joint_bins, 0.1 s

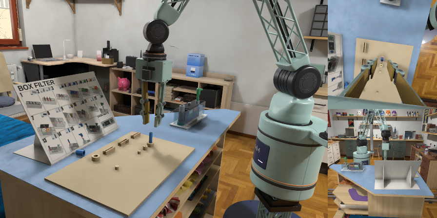R joints -5 29 120 -1 31 130, 659 50 127, 0 -1 -100, -82 57 0, 41. Torso joints 31. Base. Camera 751 1014 465, -14 -95 -29, -99 13 6

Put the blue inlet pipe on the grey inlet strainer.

128 129 128 128 127 128 59 128 128 128 128
